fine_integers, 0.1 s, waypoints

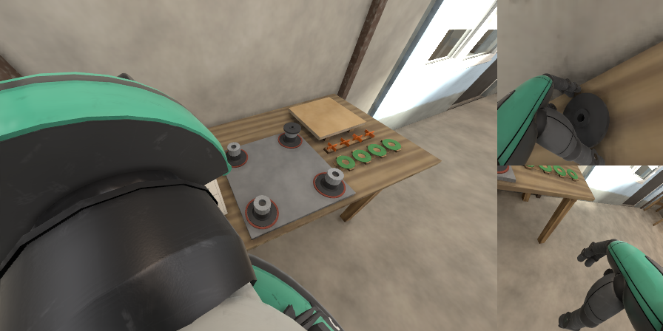R 401 -337 217, 1 1 -100, 91 42 1, 84, tips 15 -3 124, 24 96 125, 6 96 125, -10 40 66, -22 39 59. L 172 851 6, 0 0 -100, -11 -99 0, 96, tips 15 12 123, 23 -105 124, 6 -106 126, -10 -41 66, -21 -39 59. Base. Head 52 48. Camera 72 62 591, 37 53 -76, 79 -61 -4
40119,-33689,21679,16967,26433,137,8419,1470,-294,12406,2397,9617,12498,639,9633,12494,-972,4044,6606,-2154,3901,5912,17242,85094,556,-31366,1716,54,9600,1538,1224,12284,2343,-10542,12438,643,-10612,12564,-968,-4058,6577,-2095,-3906,5918,0,0,0,9087,8361

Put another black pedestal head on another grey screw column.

40159,-33655,21713,16967,26434,138,8394,1455,-283,12407,2395,9634,12495,634,9698,12483,-980,4058,6528,-2126,3908,5869,17251,85086,551,-31370,1715,51,8876,1538,224,12484,2343,-9842,12538,643,-10162,12564,-973,-4056,6580,-2076,-3908,5930,30,32,4,8982,8274
